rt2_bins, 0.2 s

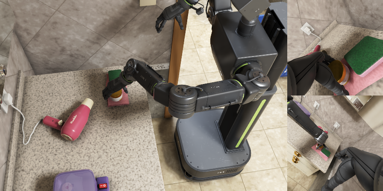R 337 -87 302, 0 0 -100, 100 0 0, 81, tips 13 -10 103, 18 89 104, 3 90 105, -11 90 102, -24 88 86. L 595 16 39, 0 0 -100, -100 0 0, 81, tips 13 11 103, 18 -86 105, 3 -90 106, -10 -90 102, -24 -88 85. Camera 582 814 1128, -8 -57 -82, -99 15 0

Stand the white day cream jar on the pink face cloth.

0 128 128 128 128 128 128 0 128 128 128 128 128 128 128 128 128 128 128 128 128 128 128 128 128 147 128 128 128 0 128 128 128 128 128 128 128 128 128 128 128 128 128 128 128
